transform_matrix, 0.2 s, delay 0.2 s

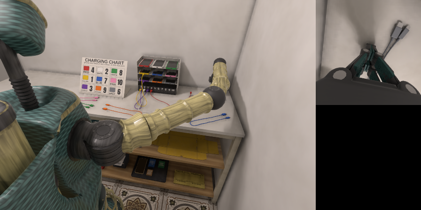R 874 -720 783, 0 0 -100, -99 -11 0, 0. Base. Camera -329 -454 1392, 84 11 -54, 15 -99 3
matrix: 0.111 -0.994 -0.004 0.874 -0.994 -0.111 0.002 -0.720 -0.002 0.003 -1.000 0.783; gripper: 0.000
base: 0.000 0.000 0.000

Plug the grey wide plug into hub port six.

matrix: 0.119 -0.993 -0.003 0.874 -0.993 -0.119 0.001 -0.713 -0.002 0.003 -1.000 0.787; gripper: 0.010
